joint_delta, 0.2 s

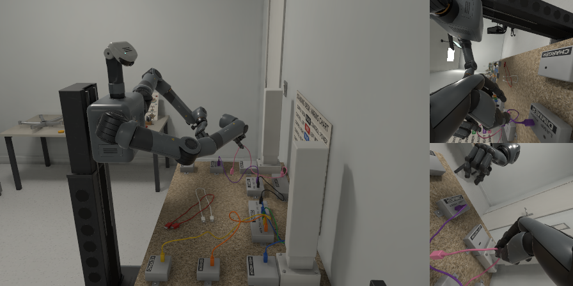R joints 68 4 -50 56 -116 45 131, 586 271 199, 47 14 -87, -4 99 14, 0, tips 16 42 124, 24 49 125, 6 45 63, -14 43 57. L joints 66 110 -118 97 0 69 -5, 402 411 152, 55 -39 -74, 40 90 -17, 11, tips 17 -27 124, 25 -66 125, 6 -44 75, -13 -40 67. Torso joints 648. Base. Camera 497 -1399 808, -3 94 -34, 100 3 0

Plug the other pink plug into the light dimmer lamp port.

R521507509512506523510501t503520492i498480491m500500500r500500500 L500500500499500500500501t500500500i500499500m500500499r500500500 B500500500
